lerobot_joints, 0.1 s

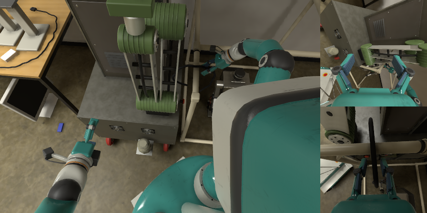R joints 52 42 75 33 59 62, 490 -516 776, 45 47 -76, 71 -70 -1, 36. L joints -4 2 143 126 19 89, 459 102 974, 68 -52 -51, 20 -54 82, 96. Torso joints 455. Camera 150 36 1573, 36 -26 -90, -62 -78 -2
{"right_j1.pos": 51.6, "right_j2.pos": 42.2, "right_j3.pos": 74.6, "right_j4.pos": 33.3, "right_j5.pos": 58.8, "right_j6.pos": 61.8, "right_grip.pos": 38, "left_j1.pos": -4.0, "left_j2.pos": 1.7, "left_j3.pos": 142.8, "left_j4.pos": 125.7, "left_j5.pos": 19.0, "left_j6.pos": 89.4, "left_grip.pos": 100, "t1.pos": 455.0}

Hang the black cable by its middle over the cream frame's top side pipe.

{"right_j1.pos": 51.6, "right_j2.pos": 41.9, "right_j3.pos": 74.3, "right_j4.pos": 31.8, "right_j5.pos": 58.9, "right_j6.pos": 63.1, "right_grip.pos": 38, "left_j1.pos": -4.0, "left_j2.pos": 1.7, "left_j3.pos": 142.8, "left_j4.pos": 125.7, "left_j5.pos": 19.0, "left_j6.pos": 89.4, "left_grip.pos": 100, "t1.pos": 455.0}
